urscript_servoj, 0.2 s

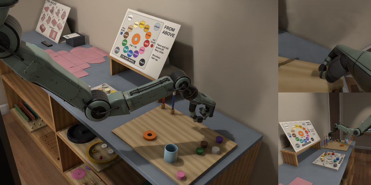R joints -19 37 71 2 -68 -3, 776 264 77, 4 2 -100, 93 37 5, 12, tips 20 34 148, 21 78 150, 8 53 84, -13 49 75. Torso joints 560. Base. Camera 554 -799 831, -5 86 -51, 100 7 2
servoj([-0.3267, 0.6481, 1.2325, 0.0365, -1.1900, -0.0541])
rq_move(228)
set_thumb([0.020, 0.034, 0.148])
set_index([0.021, 0.078, 0.150])
set_middle([0.008, 0.053, 0.084])
set_ring([-0.013, 0.049, 0.075])
set_torso([0.560])
set_base([0.000, 0.000, 0.0000])

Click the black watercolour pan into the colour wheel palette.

servoj([-0.3269, 0.6567, 1.2526, 0.0365, -1.2235, -0.0531])
rq_move(255)
set_thumb([0.022, 0.052, 0.143])
set_index([0.023, 0.060, 0.145])
set_middle([0.008, 0.053, 0.080])
set_ring([-0.013, 0.049, 0.072])
set_base([0.000, 0.000, -0.0001])
